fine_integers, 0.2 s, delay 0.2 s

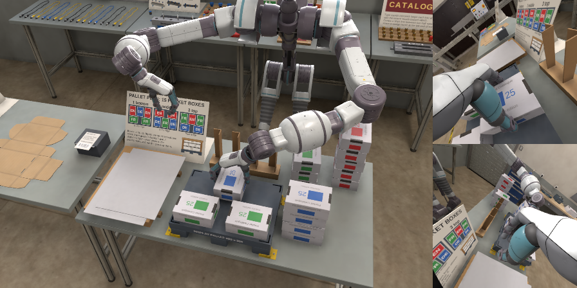R 633 -421 1081, 0 0 -100, 2 100 0, 31, tips 22 32 153, 30 83 155, 6 84 155. L 769 -105 878, -1 0 -100, -4 100 0, 106, tips 21 3 153, 30 -122 155, 6 -123 155. Base. Camera 1796 176 2035, -70 -23 -67, -27 96 -5
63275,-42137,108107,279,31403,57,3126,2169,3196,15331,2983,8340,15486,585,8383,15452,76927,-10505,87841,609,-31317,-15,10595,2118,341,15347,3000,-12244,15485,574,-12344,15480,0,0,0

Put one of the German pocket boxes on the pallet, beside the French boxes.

63145,-42073,108171,282,31389,60,3112,2161,3224,15328,2981,8363,15491,582,8375,15456,76806,-10448,87141,676,-31357,8,9141,2234,-3254,15425,2947,-10027,15781,570,-11035,15526,-6,-11,2
